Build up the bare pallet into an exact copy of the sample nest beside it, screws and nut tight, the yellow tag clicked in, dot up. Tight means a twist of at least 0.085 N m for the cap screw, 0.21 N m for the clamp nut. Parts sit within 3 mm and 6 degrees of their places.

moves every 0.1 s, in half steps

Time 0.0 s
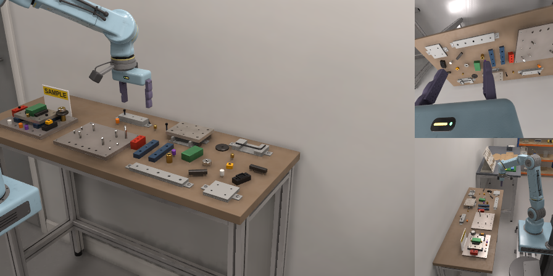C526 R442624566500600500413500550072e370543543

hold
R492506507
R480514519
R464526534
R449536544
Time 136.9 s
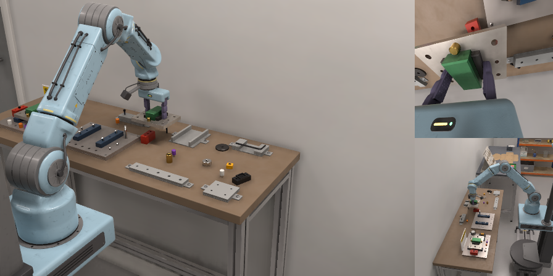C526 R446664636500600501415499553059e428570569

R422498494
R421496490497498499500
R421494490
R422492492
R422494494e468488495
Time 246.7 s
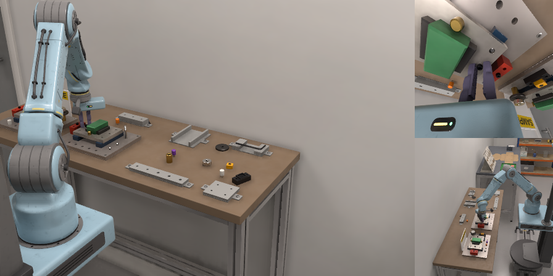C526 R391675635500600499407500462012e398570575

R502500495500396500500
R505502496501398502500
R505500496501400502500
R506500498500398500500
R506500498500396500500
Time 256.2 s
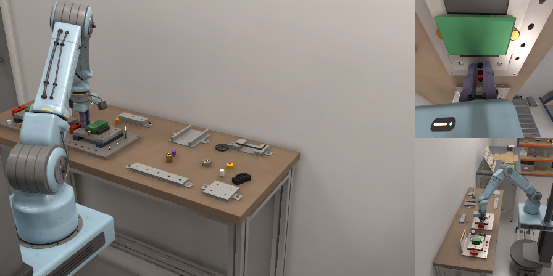C526 R392674634501600500470500405012e409570574

R506500500500398500500
R504500500500398500500
R505500502500398500500
R506500504498400501500
R505500502498412501500
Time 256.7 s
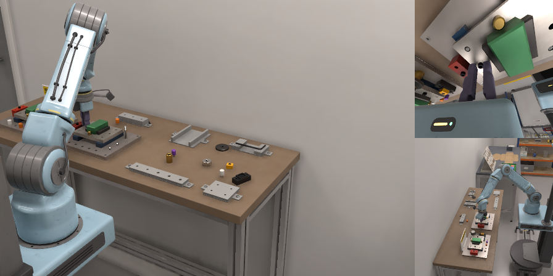C526 R394674635500600500568500427012e418573575

R503500503500428500500
R501500502501458502500
R501500502501486502500
R500500500500498500500
hold
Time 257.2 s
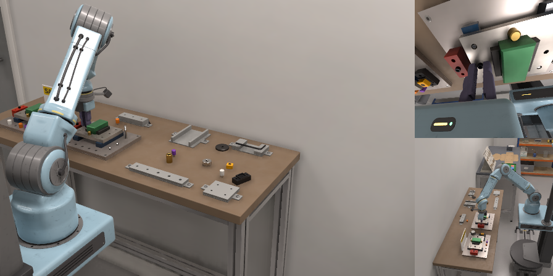C526 R394674635500600500585500447012e422574575

R500500500
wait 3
R498502501
R496504501500500500488
hold
hold
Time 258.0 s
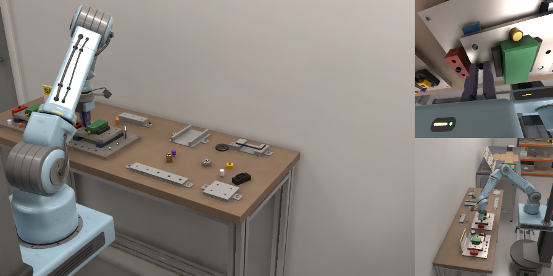C526 R394674635500600500585500447010e421574576

hold
hold
hold
hold
hold
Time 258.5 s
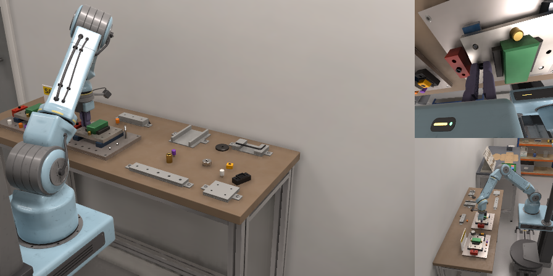C526 R394674635500600500585500447008e421574576

R499500498500506500500
R499502498500530500500
R499502496500558500500
R499502496500582500500
R497502497500598500500
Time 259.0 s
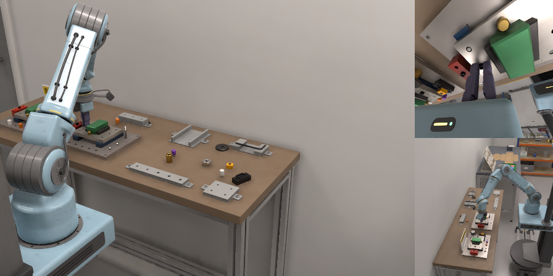C526 R394674635500600500565500424008e418573575

R497502497500602500500
R495502498500604500500
R496502500500604500500
R496502500500602500500
R496502500499602498500
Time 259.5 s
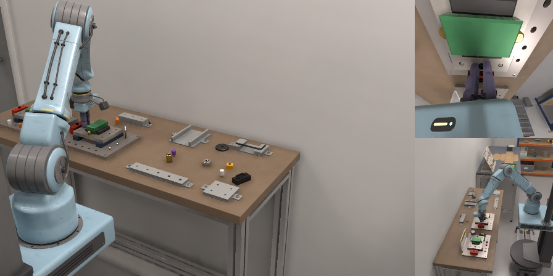C526 R393675635500600500474500403008e408570575

R494502500497602499500
R494502502498602501500
R494502502500602500500
R497502503500602500500
R497502503500602500500
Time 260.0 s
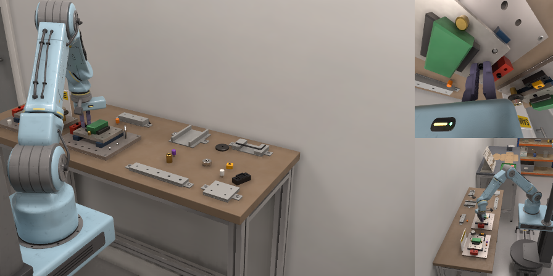C526 R392675635500600500403500476008e398569574

R500500504500604500500
R500500504498602501500
R500500504498602501500
R501502504500604500500
R501500504500602500500
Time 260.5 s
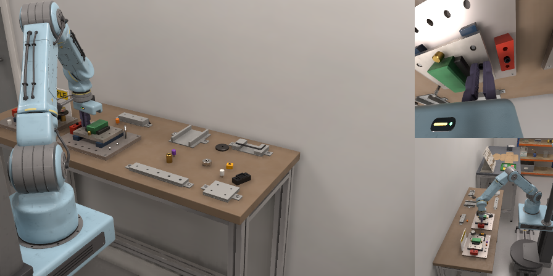C526 R392675636500600500420500560008e388570575

R503500503500602500500
R503500503500602500500
R503500503500602500500
R504500500500602500500e453514501
R504500500500602500500
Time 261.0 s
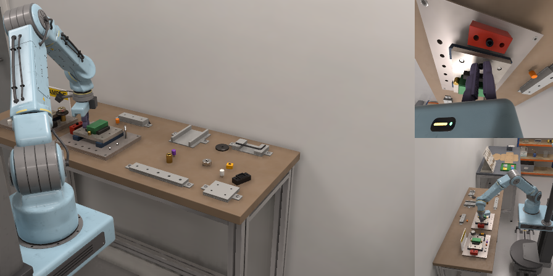C526 R393675637500600500514500599008e377573575

R504500499500602500500
R504500499500602500500
R503500497500602500500
R503500497500602500500
R503500497500602500500
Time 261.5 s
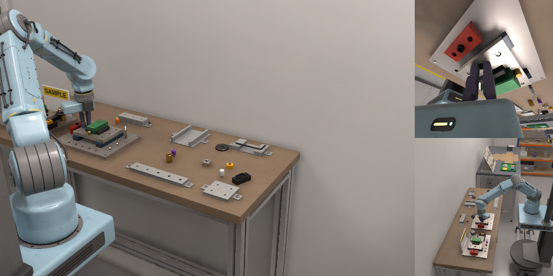C526 R394675636499600500590501543008e365578575

R500500496499598498500
R500500496499588498500
R500498496500574500500
R499498498500542500500
R499498498500514500500
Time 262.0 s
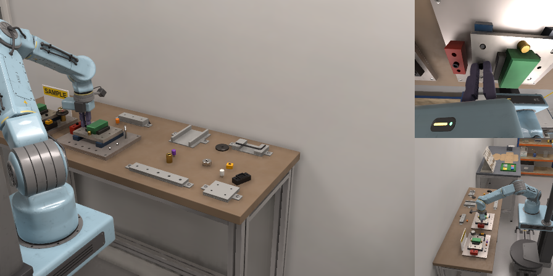C526 R394675635500600500597500475008e356584575

hold
hold
hold
R500498500500500500515
R499498498500500500504
R501498497
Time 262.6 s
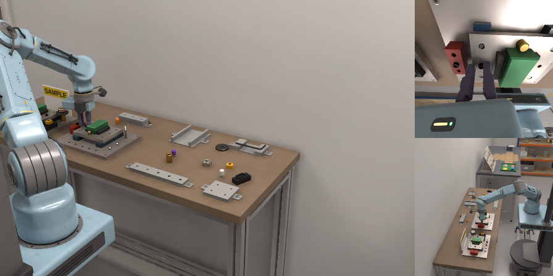C526 R394674635500600500596500472013e356584575

R502500499500494500500
R503500501500470500500
R501500504500440500500
R500498506500416500500
R500500506500404500500
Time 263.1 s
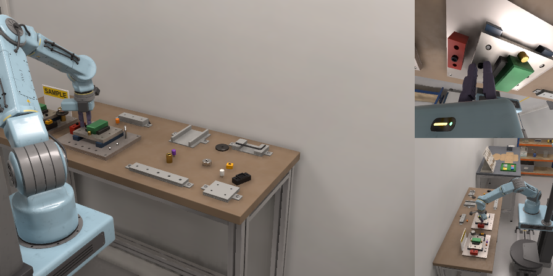C526 R394674636500600500599500513012e361580575

R500500504500398500500
R497500503500398500500
R495500504500398500500
R495500504500398500500
R497498503500400500500
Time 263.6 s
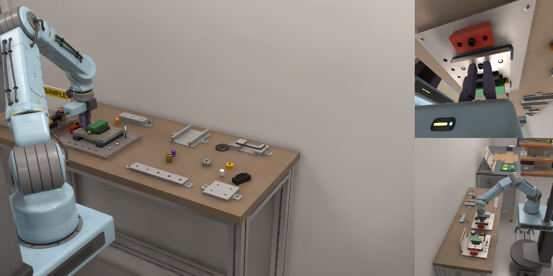C526 R394675637500600500545500589012e373574575

R494500502500400500500
R494500500500398500500
R493500498498396501500
R495498498498396501500
R495500498500400500500
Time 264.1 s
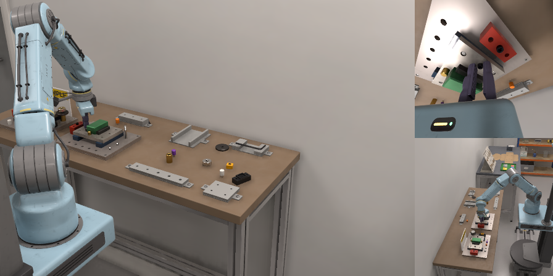C526 R392674637500600500451500587012e384571575

R496500495500400500500
R496500495500398500500
R498500494500398500500
R498500494500398500500
R499500496500398500500
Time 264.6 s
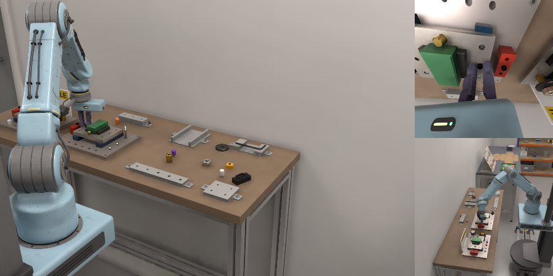C526 R391674636500600500400500510012e394570575

R500500496500398500500
R502502493500398500500
R504500494500398500500
R505500496500398500500
R505500496501398502500
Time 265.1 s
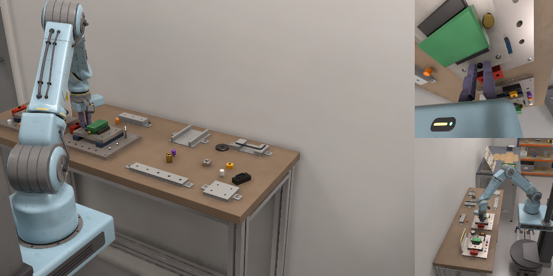C526 R392674634501600500436500423012e404570574

R505500496501398502500
R506500498500398500500
R506500500500398500500
R507500502500398500500
R507500502500396500500
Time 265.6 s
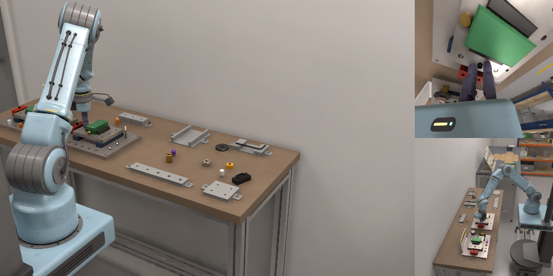C526 R393674634500600500527500404012e415572575

R505500502500400500500
R506500504500410500500
R503500503500428500500
R501500502500458500500
hold
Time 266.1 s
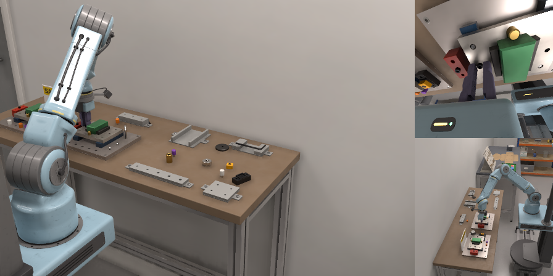C526 R394674635500600501584500446012e422574575

R500500500500498500500
hold
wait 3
R499500503
R495502504500500500487
hold
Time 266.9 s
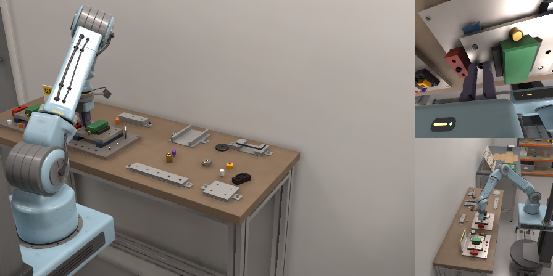C526 R394674635500600501585500447012e422574576

hold
hold
hold
hold
hold
hold
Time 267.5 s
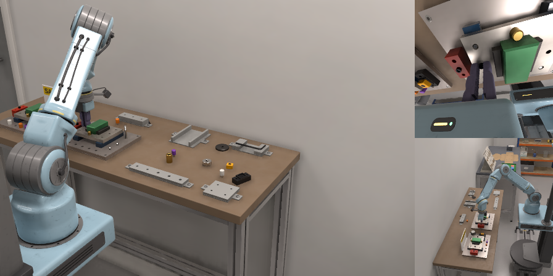C526 R394674635501600500585500447008e422575576

R499500498500506500500
R497500499500530500500
R497500497500560500500
R497500497501582502500
R494502496501596502500
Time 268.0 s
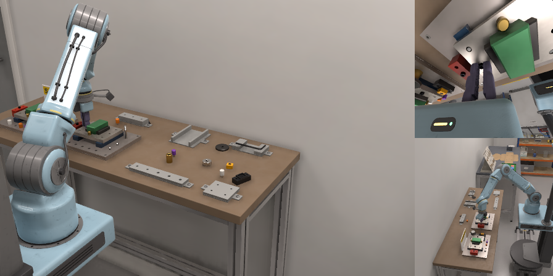C526 R394674635500600501558500418008e418573575

R495502498500604500500
R493500498498602501500
R493500498498602501500
R494500500500604500500
R494500500500604500500e452494499
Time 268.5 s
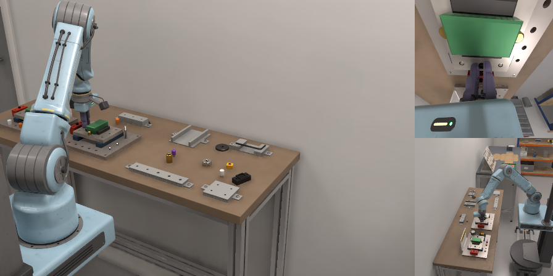C526 R393674635500600500465500406008e409570575

R494500502500604500500
R494500502500604500500
R495500504500602500500
R495500504498602501500
R497500503498604501500
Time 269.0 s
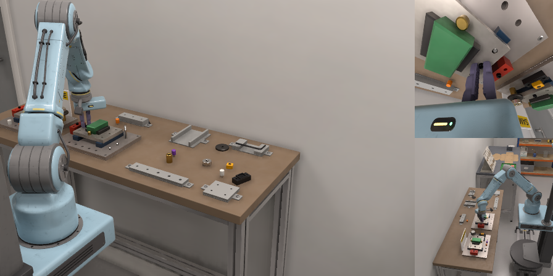C526 R392675635500600500403500476008e398569574

R498500505500604500500
R498500505500604500500
R498500505500604500500
R500500506500604500500
R500500506500604500500
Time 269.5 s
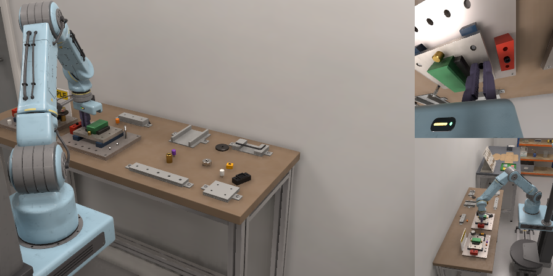C526 R392675636500600500426500567008e388570574

R500500504500604500500
R501500504500602500500
R501500504500604500500
R501500504500604500500
R501500502501604502500
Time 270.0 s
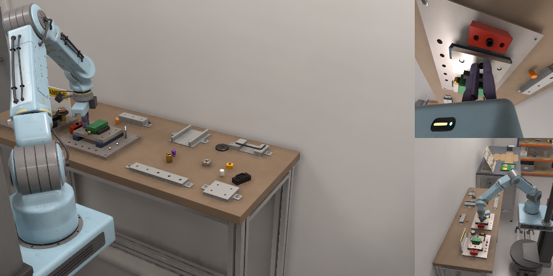C526 R393675637500600499514501599008e377573575

R501500502503602501500
R503500501502604499500
R502500499500604500500
R501500497500604500500
R501500497502604499500
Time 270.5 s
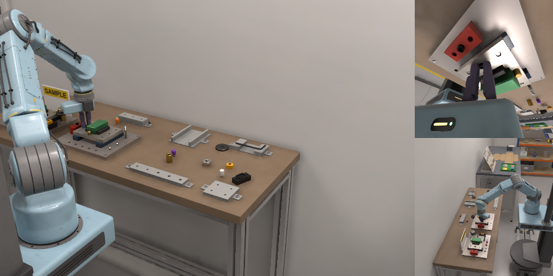C526 R394675636500600499590500544008e366578575

R499500496502600499500
R499500496502588499500
R499500496500574500500
R499500498500542500500
hold
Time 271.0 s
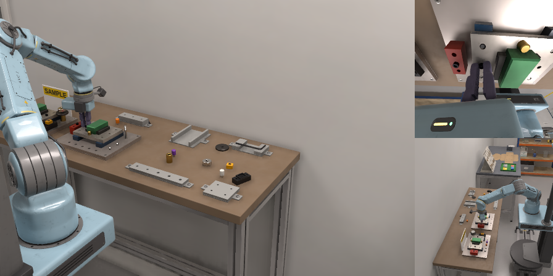C526 R394675635500600500596500473008e357583575

hold
R498500501500500500500
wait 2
R500498500500500500515
R500498500500500500504
hold
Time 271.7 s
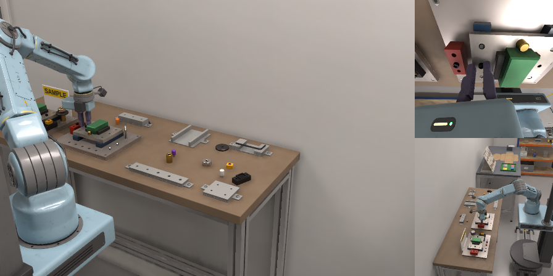C526 R394674635500600500596500472012e357584575

R500500500500494500500
R501500502500468500500
R501500504500440500500
R500500504501418502500
R500498506500404500500
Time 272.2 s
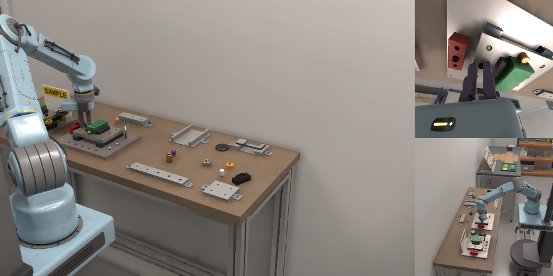C526 R394675636500600500599500513012e362580575

R500498506500400500500
R498498505500398500500
R497498503500398500500
R495500504500398500500
R494500502500398500500
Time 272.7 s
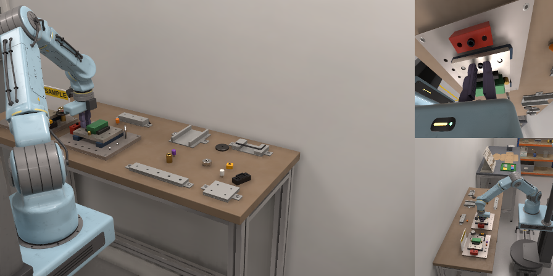C526 R394674637500600500555500584012e374574575

R494500502498396501500
R496500500498398501500
R495502498500398500500
R494500496500398500500
R494500496500398500500
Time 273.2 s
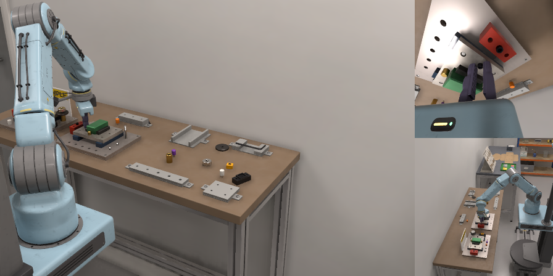C526 R392674637500600500461500592012e385571575

R495502498500398500500
R496500495500398500500
R496498495500398500500
R498498494500400500500
R500500494500398500500
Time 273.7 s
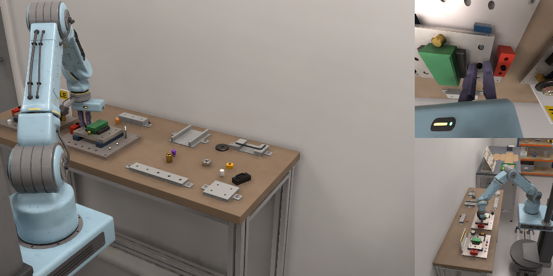C526 R391674636500600500401500510012e395570574

R500500496500396500500
R500500496500398500500
R502500495500398500500
R505500496500398500500
R507500495500398500500
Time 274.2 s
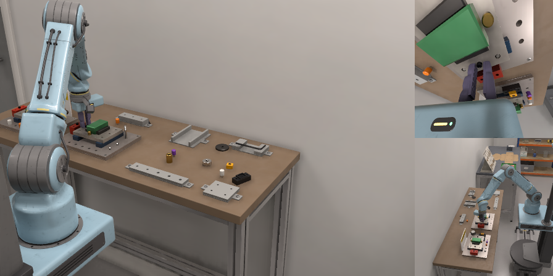C526 R391674634501600500436500423012e405570574

R506500498500398500500
R506500500500398500500e530506501
R504500500500400500500
R504500500500398500500
R507500502498398501500
